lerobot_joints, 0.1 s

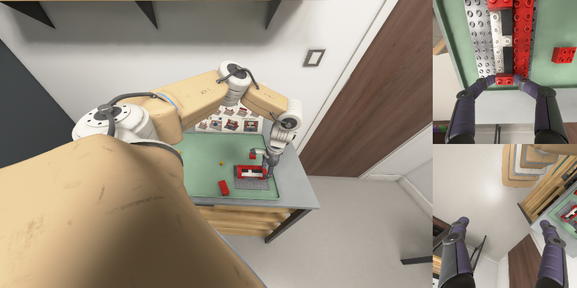R joints 150 27 -103 114 -83 54 85, 282 -201 420, 0 0 -100, 0 100 0, 126, tips 0 -74 146, 0 74 147. L joints 90 25 -115 77 -66 6 18, 441 261 60, -1 0 -100, 58 82 -1, 27, tips 0 21 146, 0 -22 146. Torso joints 564. Base. Head 58 46. Camera 61 68 615, 37 59 -72, 84 -54 0
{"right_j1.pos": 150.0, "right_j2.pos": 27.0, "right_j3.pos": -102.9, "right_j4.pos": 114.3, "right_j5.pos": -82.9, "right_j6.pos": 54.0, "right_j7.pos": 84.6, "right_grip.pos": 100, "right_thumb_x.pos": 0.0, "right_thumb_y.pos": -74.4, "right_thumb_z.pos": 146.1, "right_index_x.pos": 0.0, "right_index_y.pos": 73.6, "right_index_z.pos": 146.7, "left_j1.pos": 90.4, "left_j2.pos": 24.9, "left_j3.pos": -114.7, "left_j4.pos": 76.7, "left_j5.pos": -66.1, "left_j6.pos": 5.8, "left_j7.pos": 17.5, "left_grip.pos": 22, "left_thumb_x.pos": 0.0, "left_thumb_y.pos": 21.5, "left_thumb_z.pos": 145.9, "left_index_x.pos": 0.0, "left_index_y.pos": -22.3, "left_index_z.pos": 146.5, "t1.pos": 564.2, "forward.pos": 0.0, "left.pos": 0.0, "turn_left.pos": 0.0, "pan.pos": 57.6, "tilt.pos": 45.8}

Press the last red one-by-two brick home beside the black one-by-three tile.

{"right_j1.pos": 150.0, "right_j2.pos": 27.0, "right_j3.pos": -102.9, "right_j4.pos": 114.3, "right_j5.pos": -82.9, "right_j6.pos": 54.0, "right_j7.pos": 84.6, "right_grip.pos": 100, "right_thumb_x.pos": 0.0, "right_thumb_y.pos": -74.4, "right_thumb_z.pos": 146.1, "right_index_x.pos": 0.0, "right_index_y.pos": 73.6, "right_index_z.pos": 146.8, "left_j1.pos": 90.0, "left_j2.pos": 24.8, "left_j3.pos": -114.7, "left_j4.pos": 76.4, "left_j5.pos": -65.8, "left_j6.pos": 5.6, "left_j7.pos": 17.4, "left_grip.pos": 10, "left_thumb_x.pos": 0.0, "left_thumb_y.pos": 15.7, "left_thumb_z.pos": 144.1, "left_index_x.pos": 0.0, "left_index_y.pos": -13.7, "left_index_z.pos": 143.7, "t1.pos": 564.2, "forward.pos": 0.0, "left.pos": 0.0, "turn_left.pos": 0.0, "pan.pos": 57.6, "tilt.pos": 45.8}
